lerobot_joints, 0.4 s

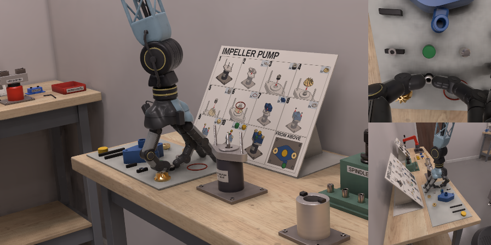R joints 21 55 -5 109 15 16 -55, 606 -260 863, 1 0 -100, 96 28 1, 10, tips 0 -19 158, 30 114 166, 0 14 159, -30 114 166. Torso joints 681. Base. Camera 226 -1652 1334, 28 93 -24, 95 -31 -8
{"j1.pos": 21.5, "j2.pos": 55.2, "j3.pos": -5.0, "j4.pos": 108.8, "j5.pos": 15.4, "j6.pos": 16.3, "j7.pos": -55.1, "grip.pos": 6, "thumb_x.pos": 0.0, "thumb_y.pos": -19.2, "thumb_z.pos": 157.5, "index_x.pos": 30.3, "index_y.pos": 113.9, "index_z.pos": 165.6, "middle_x.pos": 0.0, "middle_y.pos": 13.7, "middle_z.pos": 159.5, "ring_x.pos": -30.3, "ring_y.pos": 114.0, "ring_z.pos": 165.9, "t1.pos": 680.7, "forward.pos": 0.0, "left.pos": 0.0, "turn_left.pos": 0.0}

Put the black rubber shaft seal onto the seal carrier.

{"j1.pos": 21.1, "j2.pos": 55.0, "j3.pos": -5.4, "j4.pos": 108.7, "j5.pos": 15.3, "j6.pos": 17.0, "j7.pos": -54.8, "grip.pos": 0, "thumb_x.pos": 0.0, "thumb_y.pos": -15.0, "thumb_z.pos": 155.6, "index_x.pos": 30.3, "index_y.pos": 103.6, "index_z.pos": 172.0, "middle_x.pos": 0.0, "middle_y.pos": 7.2, "middle_z.pos": 156.7, "ring_x.pos": -30.3, "ring_y.pos": 105.3, "ring_z.pos": 171.4, "t1.pos": 680.6, "forward.pos": 0.0, "left.pos": 0.0, "turn_left.pos": 0.0}
